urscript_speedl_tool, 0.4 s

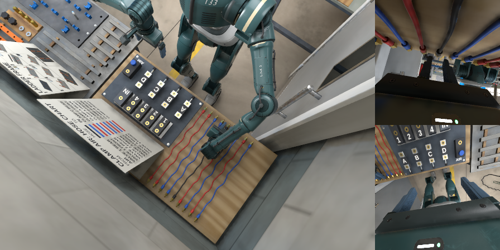R -144 863 484, 0 100 0, -79 0 62, 110. L 193 1176 223, 49 61 62, -78 0 62, 26. Base. Camera 1208, 0 98 19, 100 0 0

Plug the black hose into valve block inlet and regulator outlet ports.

speedl(in_tool([0.000, 0.000, 0.000, 0.00, 0.00, 0.00]), a=5) # right
rq_move(0) # right
speedl(in_tool([0.020, -0.002, 0.012, 0.00, 0.00, 0.00]), a=5) # left
rq_move(194) # left
set_base([0.000, 0.000, 0.000])
